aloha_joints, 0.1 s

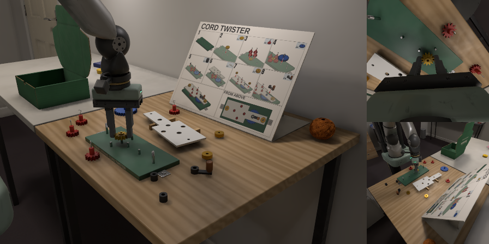R joints 6 16 0 129 0 35 -51, 416 -34 42, 0 0 -100, -71 70 0, 33. Torso joints 482. Camera 49 -727 383, 59 72 -38, 77 -64 -2
[0.100, 0.273, 0.008, 2.255, 0.003, 0.613, -0.888, 0.30, 0.482]

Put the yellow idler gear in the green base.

[0.097, 0.278, 0.009, 2.256, 0.003, 0.607, -0.886, 0.00, 0.482]
